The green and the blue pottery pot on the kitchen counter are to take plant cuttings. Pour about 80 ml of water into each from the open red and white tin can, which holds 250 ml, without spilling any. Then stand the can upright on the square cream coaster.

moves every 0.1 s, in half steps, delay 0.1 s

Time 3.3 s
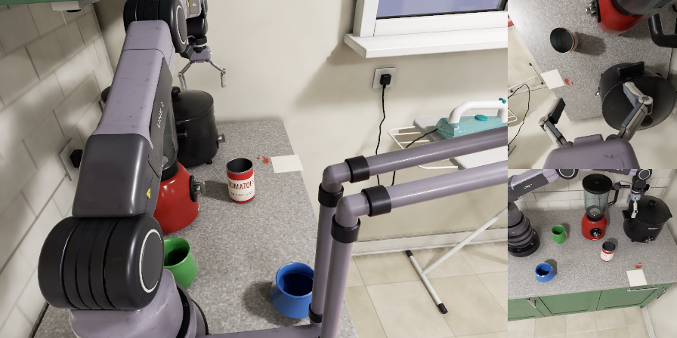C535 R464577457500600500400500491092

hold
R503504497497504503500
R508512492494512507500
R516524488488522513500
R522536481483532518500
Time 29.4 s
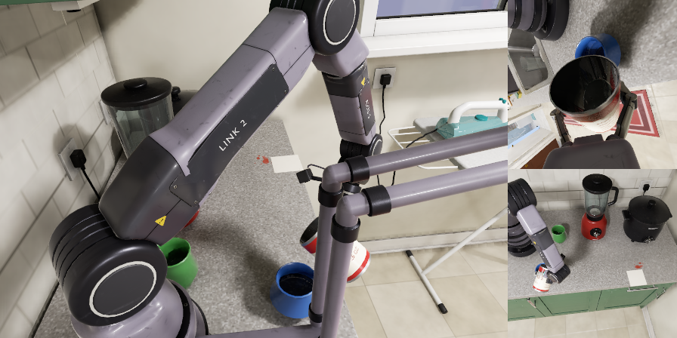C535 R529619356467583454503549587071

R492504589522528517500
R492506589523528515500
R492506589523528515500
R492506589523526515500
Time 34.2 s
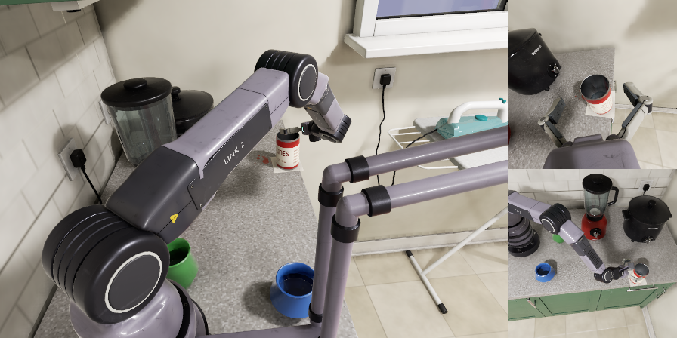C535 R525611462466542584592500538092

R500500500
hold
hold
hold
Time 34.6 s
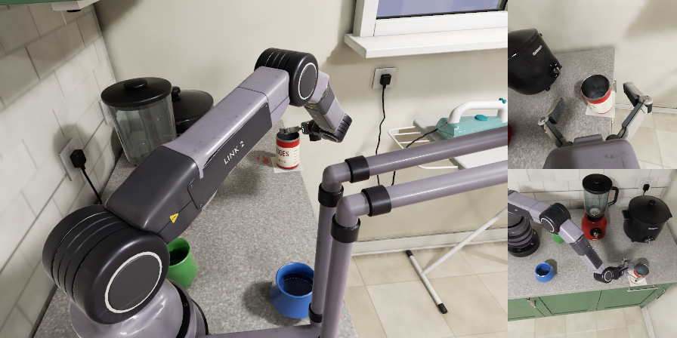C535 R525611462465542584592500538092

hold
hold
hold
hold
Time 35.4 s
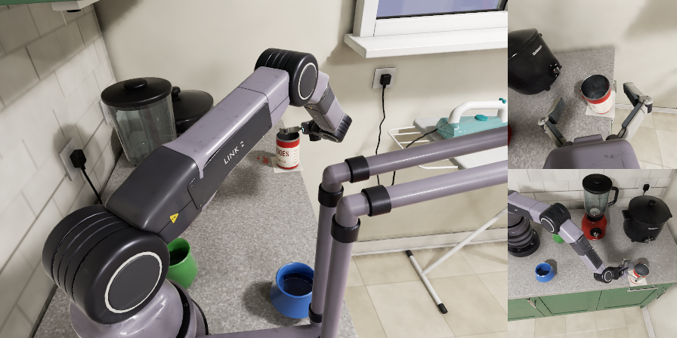C535 R525611462465542584592500538092

hold
hold
hold
hold
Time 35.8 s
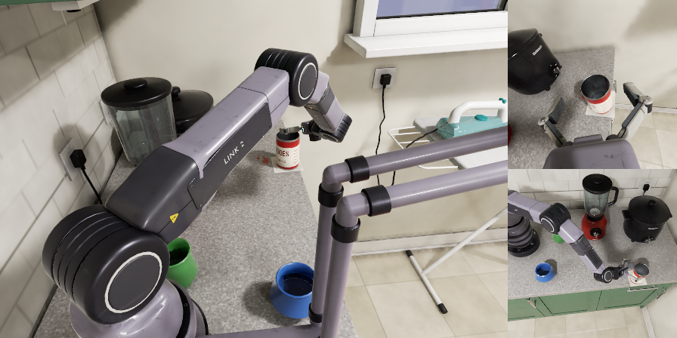C535 R525611462465542584592500538092

done
